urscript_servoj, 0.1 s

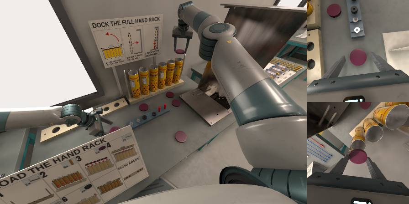R joints 103 15 -107 18 -87 78 -146, 911 -395 315, 34 -21 -91, 52 86 0, 71. L joints 91 53 -118 127 -110 44 7, 487 169 33, 13 -39 -91, -95 -31 0, 102. Torso joints 699. Base. Camera 135 -16 623, 66 -14 -73, -21 -98 0
servoj([1.7966, 0.2616, -1.8627, 0.3062, -1.5144, 1.3576, -2.5564]) # right
rq_move(114) # right
servoj([1.5886, 0.9238, -2.0563, 2.2207, -1.9215, 0.7745, 0.1228]) # left
rq_move(52) # left
set_torso([0.699])
set_base([0.000, 0.000, 0.0000])

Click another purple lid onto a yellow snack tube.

servoj([1.7963, 0.2610, -1.8626, 0.3045, -1.5143, 1.3575, -2.5572]) # right
rq_move(136) # right
servoj([1.5871, 0.9161, -2.0531, 2.2172, -1.9218, 0.7757, 0.1282]) # left
set_base([0.000, 0.000, -0.0004])
